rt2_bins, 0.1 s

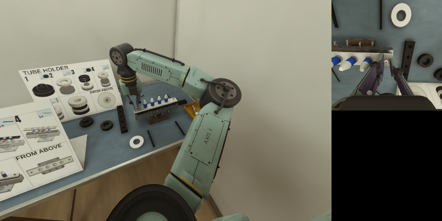R 693 5 122, 0 0 -100, -16 99 0, 15. Base. Head -16 43. Camera 236 -23 494, 70 -20 -68, -28 -96 0

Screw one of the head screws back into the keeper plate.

0 129 128 127 128 128 91 255 128 128 128 128 128
